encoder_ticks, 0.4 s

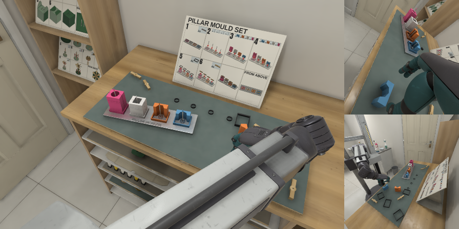R joints 11 84 74 37 -91 -104, 577 7 98, 2 1 -100, -2 100 1, 67, tips 15 6 122, 24 89 123, 6 89 123, -9 31 78, -19 32 71. Torso joints 708. Base. Camera 158 -107 710, 46 49 -74, 70 -71 -3
2173,3000,74,2465,1010,860,67,15,6,122,24,89,123,6,89,123,-9,31,78,-19,32,71,708,0,0,2048

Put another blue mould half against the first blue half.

2176,2978,83,2453,999,833,68,15,6,122,24,89,123,7,88,123,-8,32,77,-18,32,71,708,0,0,2048
